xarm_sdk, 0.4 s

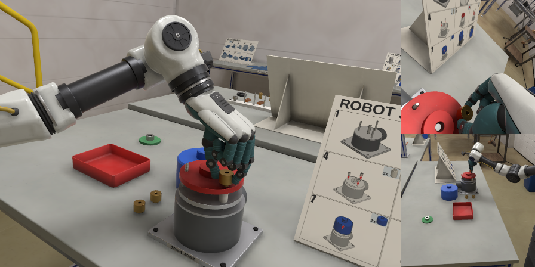R 497 -662 152, -1 -1 -100, 23 -97 0, 8, tips 16 31 124, 15 65 125, 7 44 69, -10 41 61, -21 40 55. Base. Camera 79 -900 387, 77 54 -33, 60 -80 8
arm.set_servo_cartesian([497.3, -661.9, 151.7, 179.8, 0.8, 13.2])
arm.set_gripper_position(72)
arm.move_thumb(15.5, 31.4, 123.7)
arm.move_index(14.9, 65.1, 125.2)
arm.move_middle(6.8, 44.0, 69.0)
arm.move_ring(-9.7, 40.6, 60.7)
arm.move_little(-20.9, 39.9, 55.0)
base.move(0.0, 0.0, 0.0)

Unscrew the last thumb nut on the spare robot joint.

arm.set_servo_cartesian([497.1, -661.3, 151.5, 180.0, 0.4, 25.3])
arm.set_gripper_position(0)
arm.move_thumb(15.6, 35.0, 122.7)
arm.move_index(16.2, 58.6, 123.1)
arm.move_middle(6.8, 44.1, 64.6)
arm.move_ring(-9.6, 41.5, 58.3)
arm.move_little(-21.0, 40.7, 52.7)
